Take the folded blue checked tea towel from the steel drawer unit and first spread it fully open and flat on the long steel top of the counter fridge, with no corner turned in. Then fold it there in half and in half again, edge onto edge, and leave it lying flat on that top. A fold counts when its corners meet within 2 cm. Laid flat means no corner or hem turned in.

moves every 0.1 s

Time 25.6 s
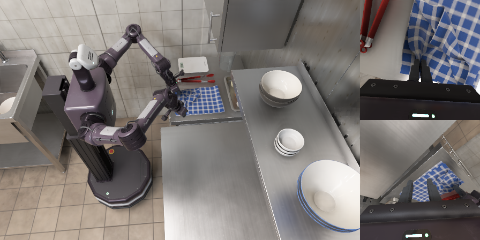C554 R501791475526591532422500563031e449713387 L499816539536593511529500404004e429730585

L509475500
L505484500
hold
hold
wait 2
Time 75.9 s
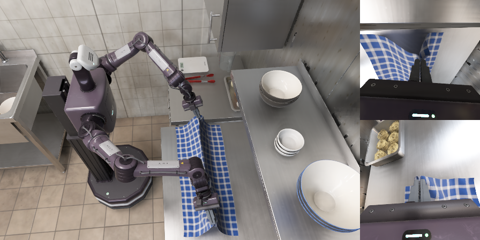C554 R534794323531567432408538495002e441734363 L526795473539589476592461506002e448714542

R500452501501499481500 L500451501501500482500
R501455500501500482500 L504455500500500483500
R501460498501502484500 L509461500499501485500
R502468497500503486500 L516468498498502487500
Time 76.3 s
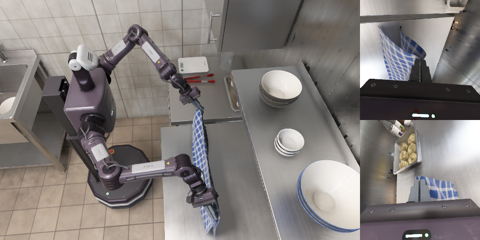C554 R535775322547557433421561497002e429732355 L529775473560576475580440505002e441706548

R503476497500504489500 L523476496497502490500
R504484496500506491500 L529484493497503492500e507505491
R505491494499507494500 L535491491497505494500e511510486
R505495494499507496500 L539495491497505494500e515516483
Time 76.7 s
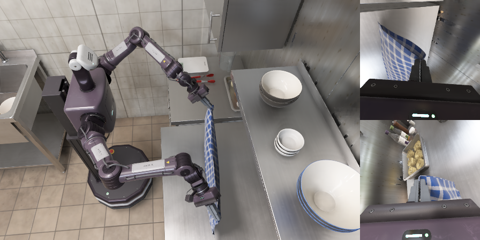C554 R537769319547552428428570503002e429731355 L544769469566568468573432504002e443708545

R504496494499507496500 L540497491497506493500e516519482
R504496495499507496500 L540497491498506492500
R503496494500507496500 L540496490499507491500
R504496494500507496500 L541497490500508490500
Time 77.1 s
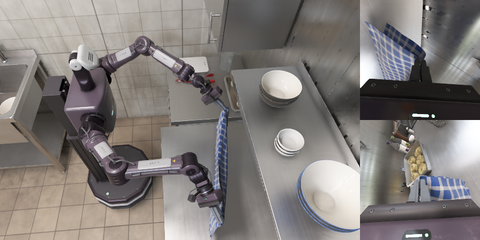C554 R540768317542549424432573509002e435730359 L560769465569561461566425499002e450716536

R504497494499507495500 L541498491500508489500
R503497495499506496500 L536498492501507489500
R502497496499504497500 L526498494501505490500
R500496498499503497500e511497510 L519498496501504492500
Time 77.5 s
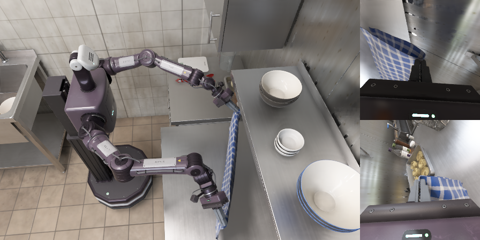C554 R542768314538546420438577515002e439731362 L578768460573550454553415491002e455728525

R499497498500503498500e511499510 L517499498501504493500
R500497498500503498500 L514499498501503493500
L506498498
hold
